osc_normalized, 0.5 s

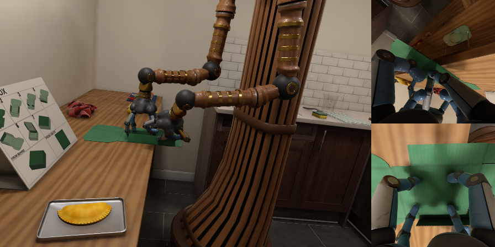R 506 -89 860, 0 -1 -100, -49 87 -1, 105, tips 0 -59 180, 66 -5 179, 6 65 179, -66 -6 179. L 440 35 877, 15 -60 -79, 24 80 -56, 11, tips 0 -3 177, 35 0 132, 0 -34 132, -34 0 132. Camera 733 1163 1297, -33 -90 -28, -94 30 13

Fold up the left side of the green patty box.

[0.000, 0.001, 0.009, 0.000, 0.000, 0.000, 0.04, 0.000, -0.027, -0.011, -0.102, 0.064, -0.009, -0.078, -0.112, -0.013, 0.107, 0.072, -0.013, 0.072, 0.246, 0.067, 0.007, 0.001, -0.007, 0.85, 0.000, 0.007, 0.007, 0.000, 0.000, 0.000, 0.000, 0.000, 0.000, 0.000, 0.000, 0.000]
